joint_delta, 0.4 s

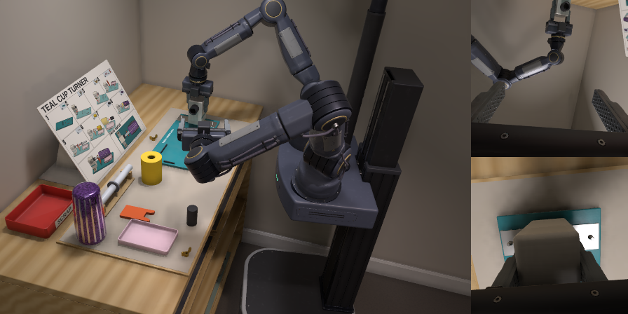R joints 8 35 13 92 -41 63 125, 502 -255 89, -1 -14 -99, -99 17 -1, 56. L joints 56 24 33 98 49 89 59, 422 226 289, 10 -99 -7, 99 11 -4, 110. Torso joints 531. Base. Camera 313 1292 892, 1 -84 -55, -99 -7 9

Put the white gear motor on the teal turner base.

R498507498495499505500490 L500500500500500500500500 B500500500
